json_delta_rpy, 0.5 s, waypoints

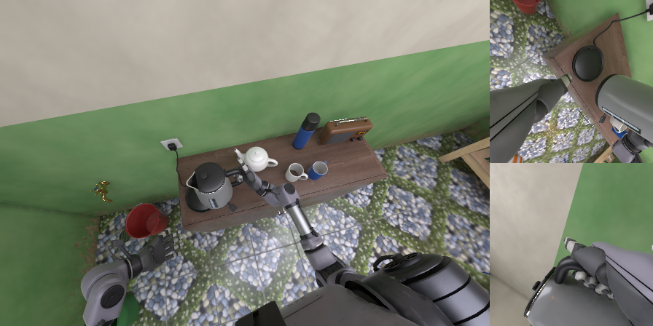R 434 -48 1104, 17 94 30, 97 -21 9, 0, tips 65 95 80, 21 36 71, 5 37 69, -11 34 60, -26 33 54. L 298 189 1055, 0 -99 -15, -24 -14 96, 28, tips 56 -104 74, 30 -140 101, 5 -153 102, -20 -144 98, -45 -123 84. Base. Head -23 66. Camera 214 -23 1702, 38 -16 -91, -39 -92 0

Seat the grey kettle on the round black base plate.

{"right": {"position": {"x": 48.4, "y": 70.8, "z": -54.4}, "rotation": {"roll": 0.5, "pitch": -1.0, "yaw": 5.0}, "index": {"index_x": 0.0, "index_y": -0.4, "index_z": -3.5}, "middle": {"middle_x": 0.0, "middle_y": 3.2, "middle_z": -1.9}, "ring": {"ring_x": 0.0, "ring_y": 3.6, "ring_z": -1.9}, "little": {"little_x": -0.2, "little_y": 2.3, "little_z": -3.9}}, "left": {"position": {"x": 0.9, "y": 0.1, "z": 0.0}, "index": {"index_x": 0.8, "index_y": -2.6, "index_z": -3.5}, "middle": {"middle_x": 0.0, "middle_y": 0.1, "middle_z": 0.1}, "ring": {"ring_x": -0.1, "ring_y": -0.3, "ring_z": -0.7}, "little": {"little_x": 0.2, "little_y": -0.2, "little_z": 0.0}}}
